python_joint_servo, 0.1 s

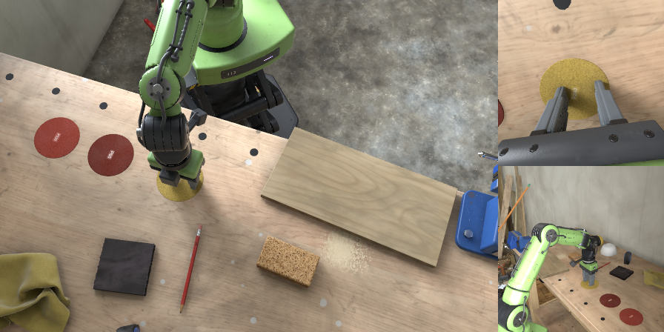R joints 26 35 -17 89 -18 56 20, 388 -248 14, 0 0 -100, 71 71 0, 40. Torso joints 108. Camera 746 -273 923, -33 17 -93, 45 90 0
arm.servo_j([0.448, 0.613, -0.300, 1.549, -0.310, 0.978, 0.347])
arm.gripper.move(0.040)
torso.move(0.108)

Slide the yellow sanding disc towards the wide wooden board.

arm.servo_j([0.407, 0.583, -0.302, 1.615, -0.287, 0.945, 0.357])
